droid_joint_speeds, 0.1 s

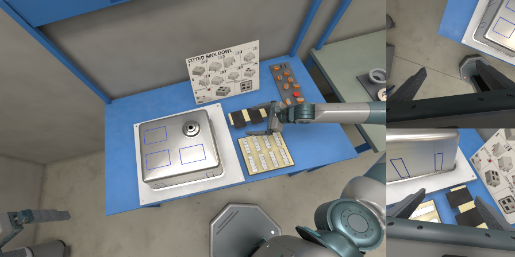R joints 83 98 -105 130 63 -30 11, 485 -440 157, 62 29 -73, 50 -86 9, 128. L joints -40 134 58 86 122 -100 34, 581 366 509, 0 0 -100, 0 -100 0, 128. Torso joints 815. Base. Camera 311 -39 1018, 37 -17 -91, -67 -73 -13

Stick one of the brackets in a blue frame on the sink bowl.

[0.01, 0.09, -0.06, -0.04, 0.42, -0.22, 0.01, 0.00, 0.00, 0.01, 0.00, -0.01, 0.00, -0.01, 0.00, 0.00, -0.003, 0.000, 0.000, 0.00]
